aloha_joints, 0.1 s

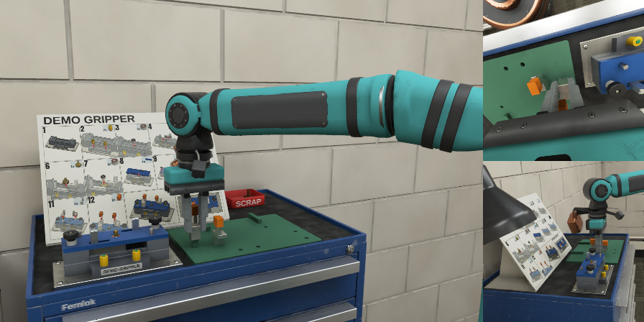R joints -22 -6 100 0 86 33, 561 199 48, 0 -1 -100, 19 98 -1, 19. Camera -133 594 323, 79 -58 -18, -59 -81 1
[-0.382, -0.100, 1.742, -0.005, 1.499, 0.569, 0.17]

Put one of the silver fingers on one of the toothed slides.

[-0.396, -0.089, 1.661, -0.005, 1.571, 0.582, 0.00]
